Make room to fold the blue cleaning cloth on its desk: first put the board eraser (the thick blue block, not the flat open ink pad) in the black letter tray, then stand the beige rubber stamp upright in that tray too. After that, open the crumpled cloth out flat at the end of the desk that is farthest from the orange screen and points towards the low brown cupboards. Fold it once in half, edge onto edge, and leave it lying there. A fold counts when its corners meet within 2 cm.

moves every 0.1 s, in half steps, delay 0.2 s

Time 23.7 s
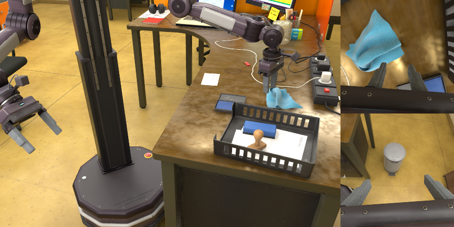C532 R413623418562572468475479405110e373569514 L596648519505600500427504431044e514564552

L501544497
L505528491
L505516491
L503506497
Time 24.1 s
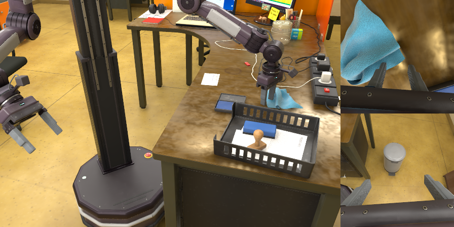C532 R413623418562572468475479405110e373569515 L596660518503600502425504434044e522559548

hold
hold
hold
hold
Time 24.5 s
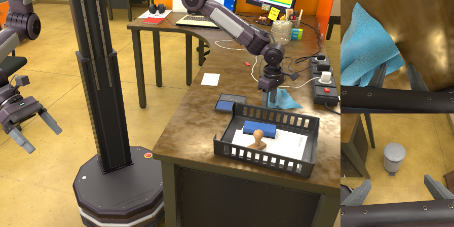C532 R413623418562572468475479405110e373569515 L597661518503600502425504434044e524558547

hold
L498500501
L498502501
L498500501
L498498501
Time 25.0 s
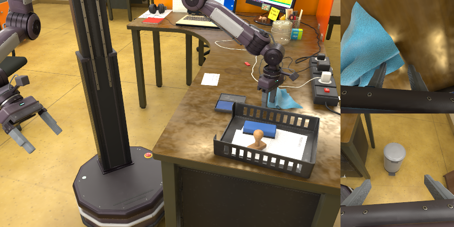C532 R413623418562572468475479405110e373569515 L597661518503600502425504434044e525557547

hold
hold
L498500501
L498502501
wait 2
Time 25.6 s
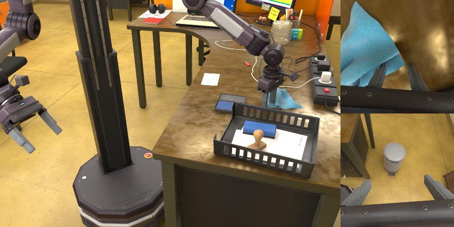C532 R413623418562572468475479405110e373569515 L597661518503600502425504434044e525557546

hold
L498502501500500500460
L498502501500500500460
L498502501500500500460
hold
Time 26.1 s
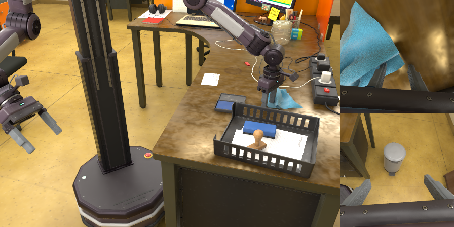C532 R413623418562572468475479405110e373569514 L597661518502600502425503434044e526556546

L497502503500500500466
hold
hold
hold
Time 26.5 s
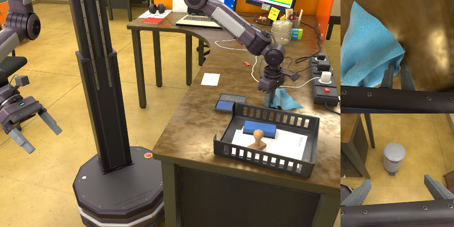C532 R413623418562572468475479405110e373569514 L597661518503600502425504434003e526556546

hold
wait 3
L493474503497502499500
L491444504e440540522
L494426507495500498500
